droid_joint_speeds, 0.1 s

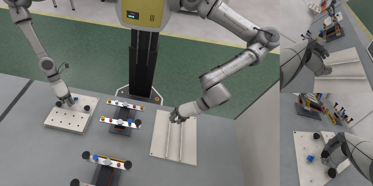R joints 56 76 -107 103 -18 -2 91, 522 -325 50, 0 0 -100, 71 71 0, 25, tips 15 30 133, 25 71 135, 7 71 135, -11 44 64. L joints 36 74 -54 117 88 -43 -27, 540 294 134, 0 0 -100, -37 93 0, 40, tips 14 -23 134, 26 -79 135, 7 -79 135, -11 -43 71. Torso joints 883. Base. Camera 968 138 860, -59 -8 -80, -20 98 5

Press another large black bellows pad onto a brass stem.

[0.91, 0.02, -0.78, 0.57, 0.29, -0.51, 0.23, 0.90, 0.000, 0.000, 0.000, 0.000, 0.000, 0.000, 0.000, 0.000, 0.000, 0.000, 0.003, -0.011, 0.00, -0.01, 0.00, -0.01, 0.00, 0.00, 0.00, 0.62, 0.000, 0.000, 0.000, 0.000, 0.000, 0.000, 0.000, 0.000, 0.000, 0.000, 0.000, 0.000, 0.000, 0.000, 0.000, 0.00]
